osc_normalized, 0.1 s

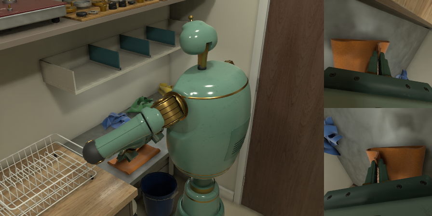R 370 -6 915, 57 0 -82, -82 0 -57, 6. L 372 194 915, 57 0 -82, 82 0 57, 5. Base. Camera -610 1098 1919, 54 -69 -48, -79 -61 -1

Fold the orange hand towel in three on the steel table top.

[-0.031, 0.001, -0.006, 0.001, -0.025, 0.000, 1.00, -0.030, -0.001, -0.010, 0.005, -0.020, 0.000, 1.00, 0.000, 0.000, 0.000]
